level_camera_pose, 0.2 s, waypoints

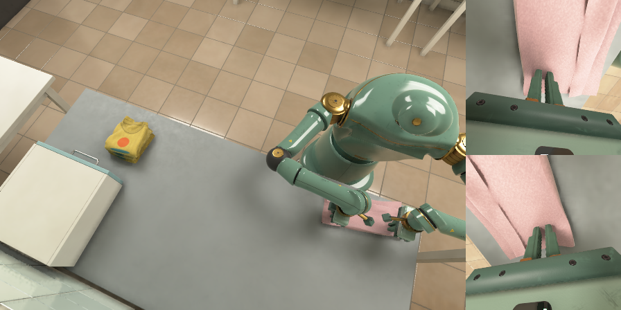R 373 1046 190, 1 100 0, -38 1 -93, 9. L 584 1046 140, 1 100 0, 39 -1 92, 8. Base. Camera 1060, -2 92 39, 100 2 0
R593762298501600500462501407009 L646762285501600500539499592008 B500500500

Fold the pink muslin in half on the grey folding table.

R594762303502600502462502407009 L647762288501600501539498592018
